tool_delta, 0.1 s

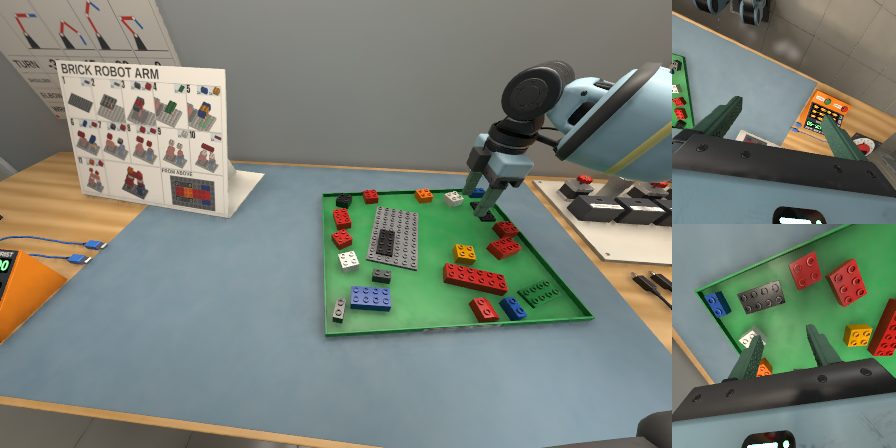R 297 306 376, -1 100 0, -5 0 -100, 61. L -364 43 57, 0 100 0, -100 0 -9, 110. Base. Head -5 45. Camera 363, 0 71 70, 100 0 0

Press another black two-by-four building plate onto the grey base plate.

R540480503501500495500 L500500500 B500500500
